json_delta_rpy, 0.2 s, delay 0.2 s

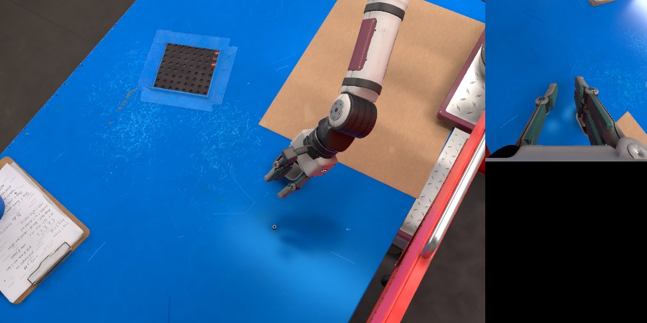R 575 615 155, 37 42 -83, 83 -55 9, 30. Camera 310 1085 1335, 27 -36 -89, -85 -53 -5

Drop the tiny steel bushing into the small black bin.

{"arm": {"position": {"x": 0.3, "y": 8.5, "z": -26.4}, "rotation": {"roll": -1.5, "pitch": 2.3, "yaw": 4.5}}}
